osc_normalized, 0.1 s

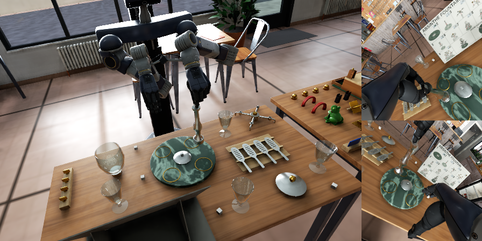R 421 -73 226, 0 0 -100, 100 0 0, 96, tips 15 -12 123, 21 106 124, 4 106 125, -13 107 122, -28 104 102. L 602 63 291, 0 0 -100, -100 -1 0, 0, tips 15 -37 124, 16 -57 125, 7 -46 63, -10 -43 56, -22 -42 50. Base. Camera 1288 -164 765, -78 18 -61, 30 95 -10

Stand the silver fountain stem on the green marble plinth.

[0.000, 0.000, 0.000, 0.000, 0.000, 0.000, -1.00, 0.000, 0.000, 0.000, 0.000, 0.000, 0.000, 0.000, 0.000, 0.000, 0.000, 0.000, 0.000, 0.000, 0.000, 0.000, 0.002, -0.088, -0.008, -0.002, -0.004, 0.005, 0.99, 0.000, 0.000, 0.000, 0.000, 0.000, 0.000, 0.000, 0.000, 0.000, 0.000, 0.000, 0.000, 0.000, 0.000, 0.000, 0.000, 0.000, 0.000]
